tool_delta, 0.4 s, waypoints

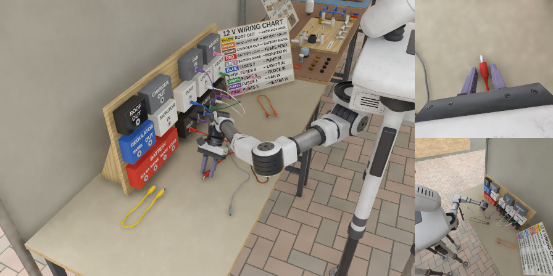R -47 1035 1117, -27 87 -42, -84 0 54, 30. Base. Camera 1051, -3 61 79, 100 4 0

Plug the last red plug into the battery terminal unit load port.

R500500500500500501470 B500500500
